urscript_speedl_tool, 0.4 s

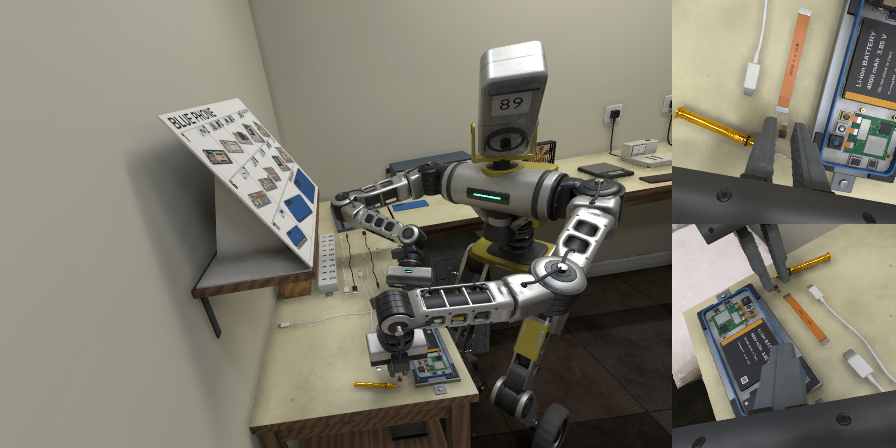R 82 555 631, -27 62 -74, -94 0 34, 0. L 35 585 506, -1 97 26, 100 0 4, 15. Base. Camera 612, -7 41 91, 99 17 0

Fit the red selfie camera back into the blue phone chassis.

speedl(in_tool([0.000, 0.000, 0.000, 0.00, 0.00, 0.00]), a=5) # right
rq_move(255) # right
speedl(in_tool([-0.004, 0.000, 0.013, 0.00, 0.00, 0.00]), a=5) # left
rq_move(220) # left
set_base([0.000, 0.000, 0.000])
